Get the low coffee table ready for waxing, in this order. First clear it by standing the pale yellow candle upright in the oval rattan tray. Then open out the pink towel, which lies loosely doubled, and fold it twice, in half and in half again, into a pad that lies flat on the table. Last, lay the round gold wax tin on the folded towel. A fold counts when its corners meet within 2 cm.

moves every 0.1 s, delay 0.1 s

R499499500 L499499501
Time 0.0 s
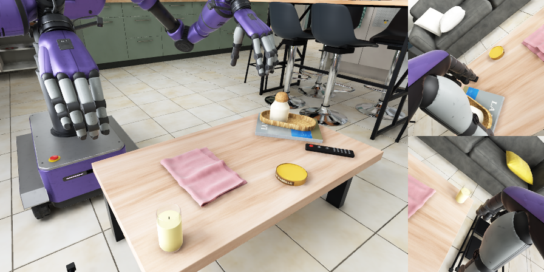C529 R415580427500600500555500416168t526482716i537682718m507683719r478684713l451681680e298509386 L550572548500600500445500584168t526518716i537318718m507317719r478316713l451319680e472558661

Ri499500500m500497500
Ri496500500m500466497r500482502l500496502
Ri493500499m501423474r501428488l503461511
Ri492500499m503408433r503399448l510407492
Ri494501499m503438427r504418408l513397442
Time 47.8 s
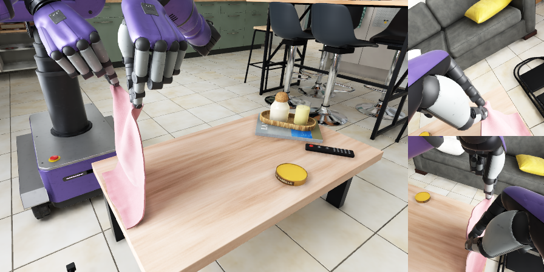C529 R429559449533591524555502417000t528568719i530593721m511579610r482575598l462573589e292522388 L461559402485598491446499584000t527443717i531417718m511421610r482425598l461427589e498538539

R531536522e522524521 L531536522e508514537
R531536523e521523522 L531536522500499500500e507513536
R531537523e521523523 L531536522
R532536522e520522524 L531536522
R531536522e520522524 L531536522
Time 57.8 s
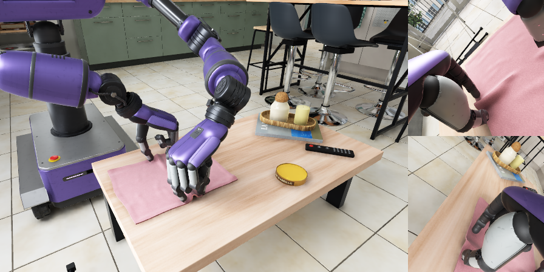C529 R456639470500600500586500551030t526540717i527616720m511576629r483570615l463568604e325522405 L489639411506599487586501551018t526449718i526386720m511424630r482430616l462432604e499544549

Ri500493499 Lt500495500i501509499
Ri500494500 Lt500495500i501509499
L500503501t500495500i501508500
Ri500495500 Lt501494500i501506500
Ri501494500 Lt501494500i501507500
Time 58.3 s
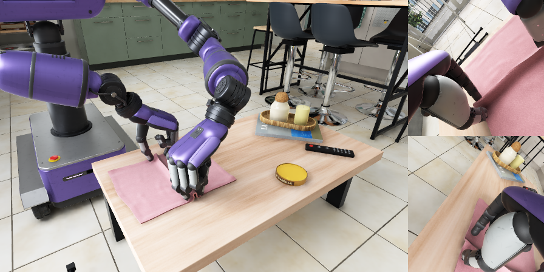C529 R456639470500600500586500551026t526541717i527609720m511576629r483570615l463568604e325522405 L489639411506599487586501551006t526443718i528398720m511424630r482430616l462432604e499544549

Ri501494500 Lt501494499i501507499
Ri501494500 L500502502t500493499i501508499
Ri500493499 Li501507500
Ri500493499 Lt500495500i501506500
Ri501494500 L500503502t501496499m500500499
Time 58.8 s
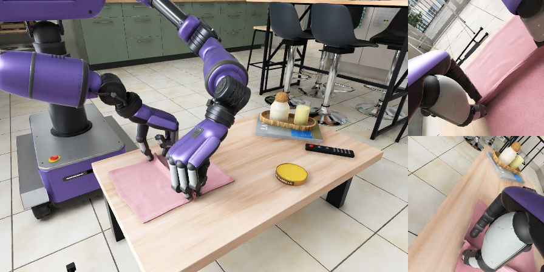C529 R456639470501600500586499551022t526540718i528601720m511576630r483570615l463568604e325522405 L489639411506599487586501551000t526436718i528405720m511424630r482430616l462432604e499544549

Ri500495500 Lt501487497i502513496m500500496r500499496l501499497
R498503501i501494500 Lt502480494i503520493m500501494r500500495l501499495
Ri501493499 L501502502t502477493i503521492m500501494r500500495l502499495
Ri501493499 Li503520493m500500494r500500495l501499496
R498502500t501507500 Lt503476493m500500494r500499495l501499496
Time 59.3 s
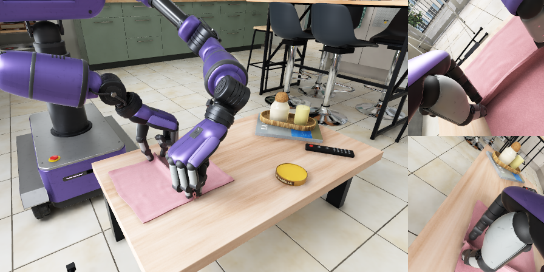C529 R456639470501600500586500551018t526540717i529592720m511576630r483570615l463568604e325522405 L489639411507599487586501551000t525437719i529410720m511424624r483430611l463431600e499544549

Rt501514498i502490496m500500496r500501496l500501496 Lm500500495r500499495l500499496
Rt502521496i503484494m500499494r500500495l501501495 Lm500500495r500499495l500499496
Rt501519496i502485495m500499494r500500495 Lm500500495r500499495l500499496
R499501502m500500494r500500495l501501496 Lm500500495r500499495l500499496
Ri502489496m500500494r500501495l501501496 Lm500499496r499499496l500499497
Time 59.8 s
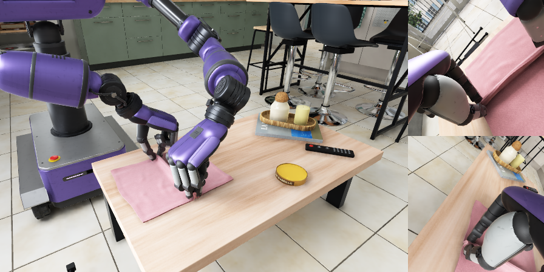C529 R456640469500600500586500551000t527552716i531581717m511575624r483570610l463569600e326522405 L489639411507599488586501551000t525437719i529410720m511424615r483428603l462429593e499544549

Rt501514497i502488495m500500495r500501495l501501496 Lm500498497r499498497l500498498
Rt501516497m500500495r499501495l500501496 Lm500498498
Rm500500495r499501495l500501496 Lm500498498r500497499
R499500502t501516496m500501495r499501495l500501496 L501501501
R500494502m500501496r500502497l500501497 L502495502
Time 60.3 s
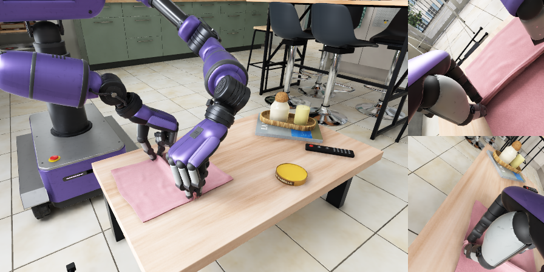C529 R456640470500600500586500551000t526554717i530582717m511576615r483571602l462572593e326522405 L489639411507599488586501551000t525437719i529410720m511422610r482426598l461426589e499544549

R502485503m500502497r500502498l500501498 L504487503r499499499
R504474505m500502498r500503498 L506475503i504520493
R505465506m500502499 L506465504
R506459506r499502499e508482497 L507458505i503520493
R508455507e511478498 L510454506
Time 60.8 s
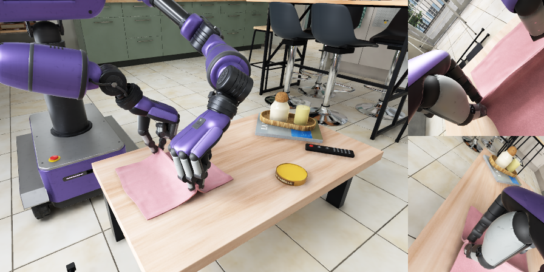C529 R457630471501600500586499551000t526554716i530583717m511579610r483574598l462573589e326518403 L491630413507599487586501551000t526437719i530410720m511421609r482425598l461426589e502541552

R512452509e514478501 L514452507
R516453512e517481506 L518452509
R520456515e520487511 L522457513
R524459517e519505517 L526459515
R525460518e517520522 L527460516
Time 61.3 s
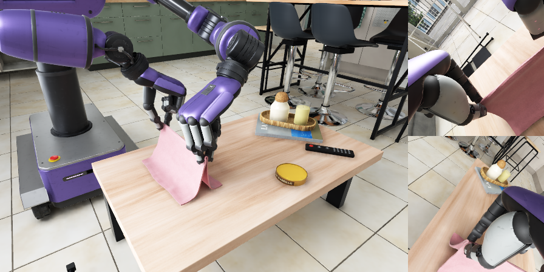C529 R465606476501600500586499551000t526554716i530583717m511579610r482575598l461573589e333505403 L500607417507599487586500552000t525437719i529410720m511421609r482425598l461426589e511532558

R524464517e519514522 L526461516
R521473514e518503517 L522473513
R514487509e512501512 L514488507
R496510499e495512500 L496511497
R478526488e477521488 L478525486
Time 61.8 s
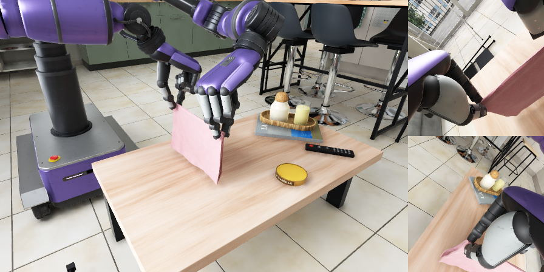C529 R477590483499600500586501552000t526554716i530583717m511579610r482575598l461573589e342506412 L511591424506599486586502551000t526437719i529410720m511421609r482425598l461426589e516525563

R464530480e465525478 L464528480
R460526476e460521476 L460522476
R460522477e462518479 L460518477
R461524478t502515497e465517483 L461520478
R462530479e468518487 L464527480
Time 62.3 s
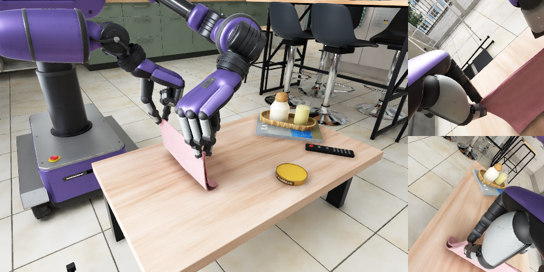C529 R461603473502600499586498551000t526554716i530583717m511579610r482575598l461573589e325513401 L495604414506599489586501551000t526437719i529410720m511421609r482425598l461426589e510531553

R464534480e470519490 L465532481
R466534481e472518493 L466531481
R467534481e473517494 L466530482
R468533482t502514496e474516495 L469529482
R470530483e476515496 L470529483
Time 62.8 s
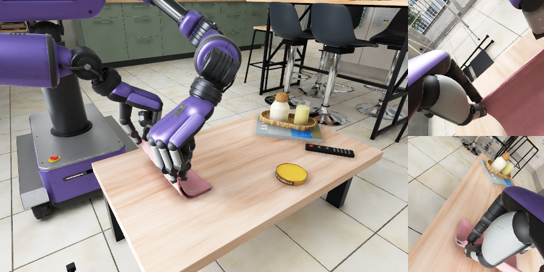C529 R443619462502600500586499551000t526555717i530583718m511579610r482575598l461573589e307521394 L477620404506599490586500551000t526437719i529410720m511421609r482425598l461426589e500538543

R473526486e479513498 L473526486
R477523487e483510499 L477522488
R481519490 L481516490
R484516492 L485514492
R488511494 L488511494
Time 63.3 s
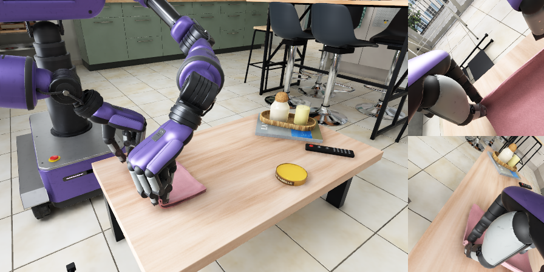C529 R429633455501600500586499551000t526555717i530583718m511579610r482575598l461573589e294527391 L464633396506599489586500551000t526437719i529410720m511421609r482425598l461426589e491544535

R492508497 L492507496
R496504499 L495503498
hold
hold
R499499501
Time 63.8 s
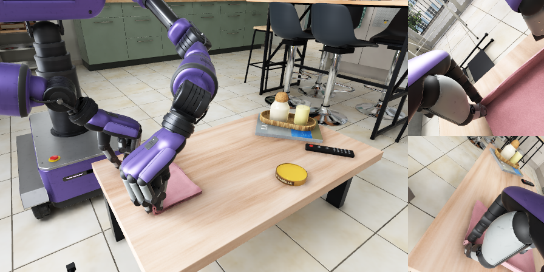C529 R426637453501600500586499551000t526555717i530583718m511579610r482575598l461573589e291529391 L460637394507599488586500551000t526437719i529410720m511421609r482425598l461426589e488546533

hold
hold
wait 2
R497499500t502511497i502492497m500499502r500500501l501499501 L497499499t502481494i502514495m500501502r500500501l501501501
R494499498t501500499i498517503m500498508r500498507l501499503 L495499498t501499498i499494500m500502509r500500505l501501503
R492499497t501488501i497534502m500496514r500496515l501498508 L493499497t501518499i498475501m500501512r500504513l502506509
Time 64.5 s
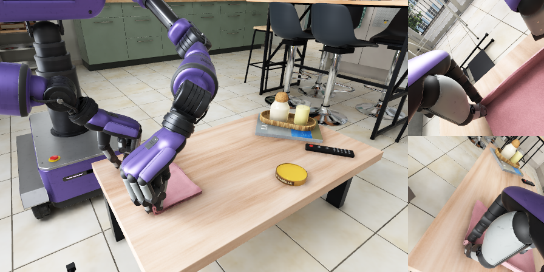C529 R425637452500600500586500551000t526555717i530584718m511579610r482575598l461573590e291528391 L460637394506599488586501551000t526437719i529410720m511421610r482425598l461427589e488546533

R492499497t500484502i497528501m500500511l501496512 L493498496t501524500i498474500m500501516r500504514l501503507
R493499497t500486501i498524499m500500506r500499508l501497509 L492498496t500522500i498473499l500501504
R493499496t500494500m499500504r500500504l501498505 L492498497t500509500i499486499m499501506l501500503
R492500496m499499506l501500503 L492499497m499500502r500500503l501500503
R492499497m500500504 L493499497t500499500l501500503
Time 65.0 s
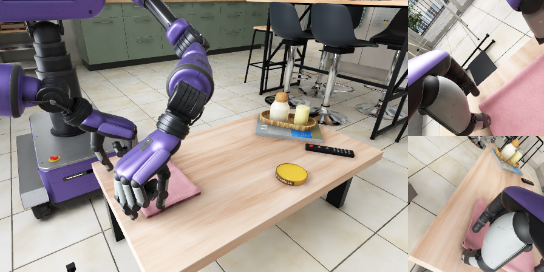C529 R422637450501600500586499551033t526540717i527622719m511576625r483571615l462568603e286528390 L456637391506599488586501551034t526461718i527377719m511424629r482429614l462431599e486546531

R493498497m500501503 L493498497m500500501l500500503
R493496497m500501501 L493495497l500500503e493497488
R493495497 L493494497
R493493497e499495497 L494492497l501501502
R494490498 L494489497l501501501
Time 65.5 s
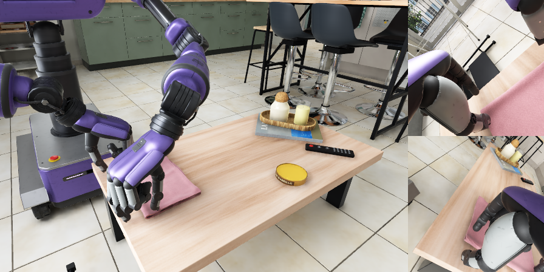C529 R418636448501600500586499551035t527539717i527624719m511576630r483571616l463568605e282527388 L452636389507599488586501551034t526460718i527375719m511424630r482429616l462431603e485545529

R496487498 L495485498
R498483500 L498482499
R500481500 L502481502500499500500
R503481499501504501500 L504480507501496501500
R506483497502509501500 L506480512502492502500
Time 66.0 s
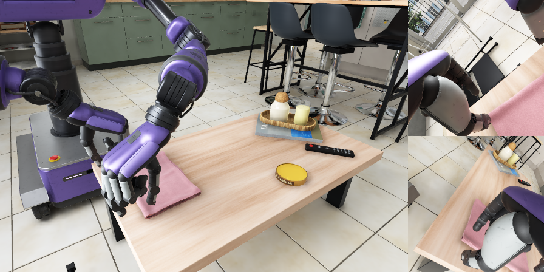C529 R416630447501600500586499551035t527539717i527624719m511576630r483571616l463568605e280523386 L451630388507599487586500552034t526460718i527375719m511424630r483429616l463432604e487543529

R508488494502513502500 L508485516503488502500
R509493492502516502500 L510492519503485503500
R509495491502517501500e501509504 L510496520503483504500
R508497491502517500500 L511498521503483504500e509504520
R509496490501517500500 L510498521504483504500
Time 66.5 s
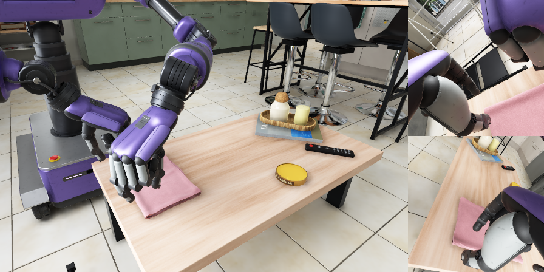C529 R421623443498600504596500528035t527539717i527624719m511576630r483571616l463568605e279524386 L455623397506600493570501571034t526460718i527375719m511424630r483429616l463432604e495544541

R508498490501517500500 L510499521503484503500
R509499491502517500500 L510500521503484503500
R508500491502517499500 L510500522503484504500
R508500491501517499500 L510499521503484504500
R508499491501517499500 L511500522503484504500
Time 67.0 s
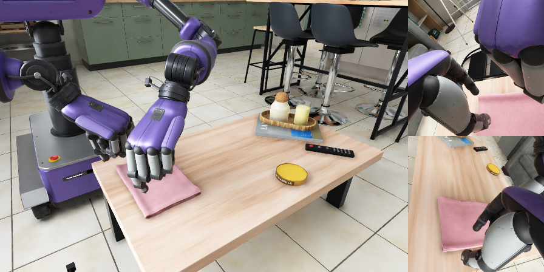C529 R426622438500599510600501496035t527539717i527624719m511576630r483571616l463568605e278532390 L461622408500600499544501590034t526460718i527375719m511424630r483429616l463432604e500546556

R508499490501517499500e505515510 L510500522502484504500
R508500490501517499500 L511501522502484504500
R508500491501517499500 L511500522502484504500
R508500491501516499500 L510500522502484504500
R508500491501517499500 L510500522502483504500
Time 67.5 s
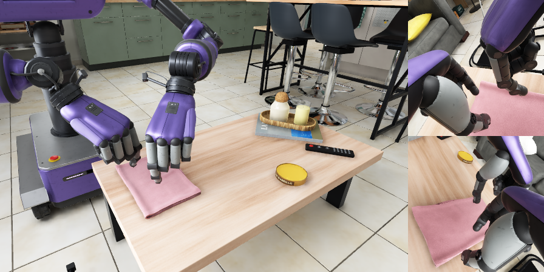C529 R430622433504599514594501467035t527539717i527624719m511576630r483571616l463568605e278540395 L466622418492600500516501599034t526460718i527375719m511424630r483429616l463432604e503550572

R508500491501517499500 L510501522502484504500
R508500491501517499500e511514513 L510501522501484504500
R508500492500517499500e513513512 L510501523501484504500
R508500492500517499500e513514514 L510501523501484504500e497506518
R507502492500517499500e513515515 L510502523501484503500
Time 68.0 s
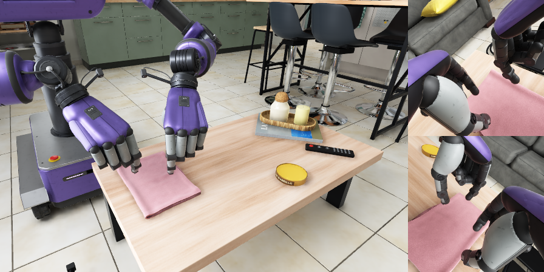C529 R435622427512598516577501436035t527539717i527624719m511576630r483571616l463568605e282548401 L472621431484599495481501598034t526460718i527375719m511424630r483429616l463432604e502554588

R507502492500516498500 L510502521501485503500
R506502493500514498500 L508503520501487503500
R506502495500512499500 L507504517501489502500
R505503496500510499500 L505505514501491502500
R503506498499506500500 L503508508501494501500
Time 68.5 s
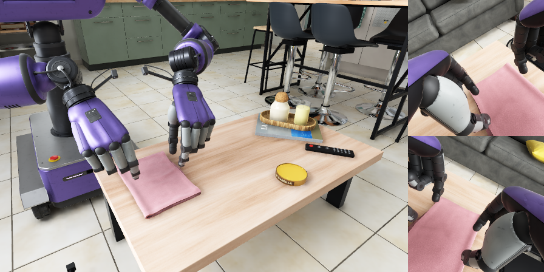C529 R439623422519597515557501418035t527539717i527624719m511576630r483571616l463568605e286555408 L476622440479597489456501590034t526460718i527375719m511424630r483429616l463432604e499557601

R501510499499502500500 L500511504
R500507501499501500500 L499509502
R499502501
L500499501
hold
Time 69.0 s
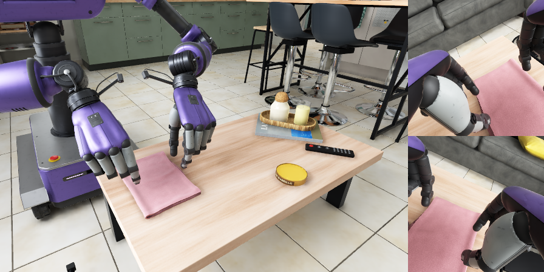C529 R440626421520597513550501414035t527539717i527624719m511576630r483571616l463568605e288558411 L477626443478597488450500586034t526460718i527375719m511424630r483429616l463432604e498559604

hold
hold
R499508500500498500500e500499499 L497507502500498500500
R499517499500497500500e498501500 L494516503500497500500
R498523498500497500500e496504503 L493523504500497500500
